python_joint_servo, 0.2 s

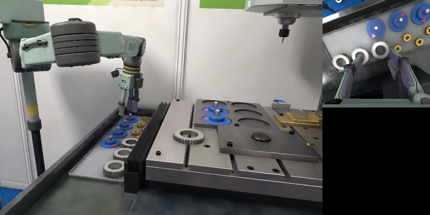R joints 44 98 -87 134 -74 84 -73, 509 146 815, -13 4 -99, 32 95 0, 59. Torso joints 603. Base. Camera 774 -747 1111, -14 95 -29, 99 16 4
arm.servo_j([0.776, 1.718, -1.516, 2.343, -1.297, 1.464, -1.266])
arm.gripper.move(0.059)
torso.move(0.603)
base.move(0.000, 0.000, 0.000)

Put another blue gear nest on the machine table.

arm.servo_j([0.738, 1.670, -1.625, 2.418, -1.390, 1.394, -1.172])
